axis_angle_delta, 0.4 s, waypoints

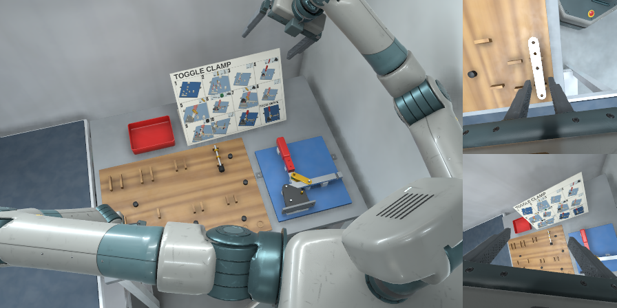R 683 221 557, 23 43 -87, -2 -89 -45, 128. L 214 604 68, 0 0 -100, -92 -38 0, 38. Camera -100 211 1292, 50 8 -86, 13 -99 -1

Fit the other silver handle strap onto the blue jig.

right position: 0.0 0.0 0.0
left position: 0.2 -0.1 -3.9; rotation: -0.75 0.63 0.19 0.1
